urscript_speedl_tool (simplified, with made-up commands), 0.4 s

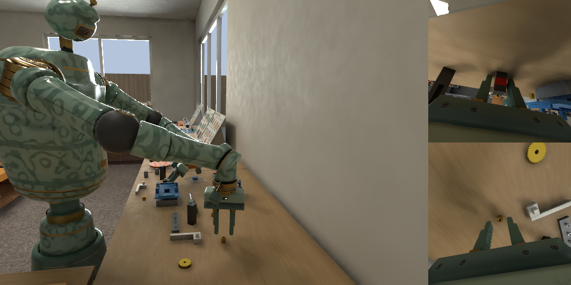R 32 394 686, 0 100 0, -100 0 10, 32. L -211 420 1124, -63 76 -16, 21 -3 -98, 33. Base. Camera 1216, 0 20 98, 100 -1 0

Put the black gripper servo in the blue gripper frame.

right: speedl(in_tool([0.000, 0.000, 0.000, 0.00, 0.00, 0.00]), a=5)
right: rq_move(181)
left: speedl(in_tool([0.001, 0.000, -0.029, 0.00, 0.00, 0.00]), a=5)
left: rq_move(180)
set_base([0.000, 0.000, 0.000])
